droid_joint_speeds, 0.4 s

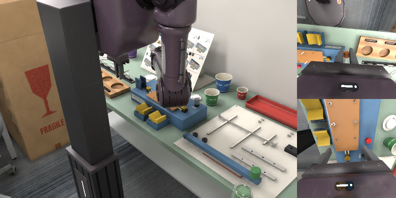R joints 0 -1 -53 88 68 -89 78, 328 10 93, 0 0 -100, 100 -5 0, 98. L joints 49 80 -95 126 -54 -31 123, 249 295 146, 0 0 -100, 5 100 0, 17. Torso joints 947. Base. Camera -478 -742 779, 56 65 -52, 73 -68 -6

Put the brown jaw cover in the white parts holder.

[-0.08, -0.05, 0.12, -0.05, -0.22, 0.11, 0.10, 0.16, 0.00, 0.00, 0.00, 0.00, 0.00, 0.00, 0.00, 1.00, 0.000, 0.000, 0.000, 0.000]
